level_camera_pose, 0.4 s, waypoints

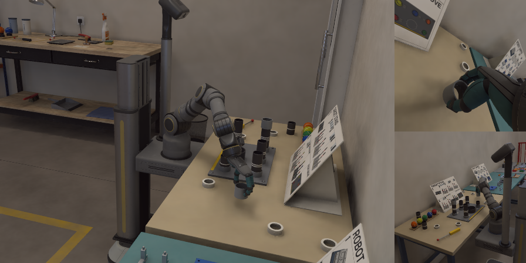R 183 638 1151, 0 100 0, 57 0 -82, 41, tips 13 12 104, 18 66 105, 3 66 105. Base. Camera 701, 2 36 93, 100 -5 0
R546660538500600500557500418041t500500500i500500500m500500500 B500500500

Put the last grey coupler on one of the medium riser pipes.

R544642557500600500563500422026t501516497i500488498m500492498
